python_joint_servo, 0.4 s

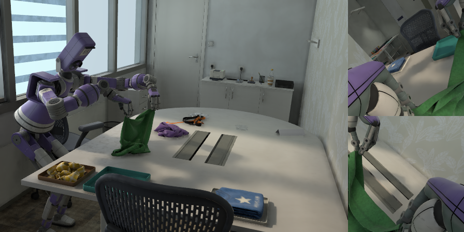R joints 108 50 -62 116 52 -72 47, 585 -128 242, 23 8 -97, 93 27 24, 0, tips 15 40 125, 22 51 126, 7 51 125, -13 47 122. L joints 115 35 -67 70 101 -57 -30, 676 90 242, 16 -23 -96, -51 81 -28, 0, tips 15 -42 125, 22 -53 126, 4 -48 125, -12 -47 121. Torso joints 331. Base. Camera 1306 -2013 782, -22 94 -26, 97 24 6
right.servo_j([1.884, 0.878, -1.077, 2.025, 0.915, -1.260, 0.812])
right.gripper.move(0.000)
right.move_thumb(0.015, 0.040, 0.125)
right.move_index(0.022, 0.051, 0.126)
right.move_middle(0.007, 0.051, 0.125)
right.move_ring(-0.013, 0.047, 0.122)
left.servo_j([2.014, 0.619, -1.170, 1.229, 1.770, -0.995, -0.525])
left.gripper.move(0.000)
left.move_thumb(0.015, -0.042, 0.125)
left.move_index(0.022, -0.053, 0.126)
left.move_middle(0.004, -0.048, 0.125)
left.move_ring(-0.012, -0.047, 0.121)
torso.move(0.331)
base.move(0.000, 0.000, 0.000)

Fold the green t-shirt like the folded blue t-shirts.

right.servo_j([1.949, 0.849, -1.022, 1.838, 1.016, -1.138, 0.591])
right.move_thumb(0.022, 0.085, 0.096)
right.move_index(0.018, 0.022, 0.110)
right.move_middle(0.005, 0.038, 0.118)
left.servo_j([2.093, 0.628, -1.182, 1.229, 1.724, -0.914, -0.366])
left.move_thumb(0.022, -0.087, 0.096)
left.move_index(0.018, -0.025, 0.111)
left.move_middle(0.006, -0.036, 0.117)
torso.move(0.332)
